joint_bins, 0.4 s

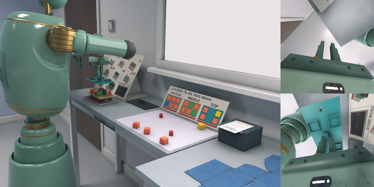R joints 91 7 -85 107 121 -119 49, 380 35 147, 0 0 -100, 100 0 0, 11. L joints 96 84 -88 121 121 -105 20, 403 401 156, 1 0 -100, -77 -64 -1, 20. Torso joints 255. Base. Camera -283 -1366 441, 55 80 -25, 83 -56 0

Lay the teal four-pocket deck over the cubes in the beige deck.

123 128 126 127 121 130 125 0 128 128 128 128 128 128 127 47 128 128 128 128
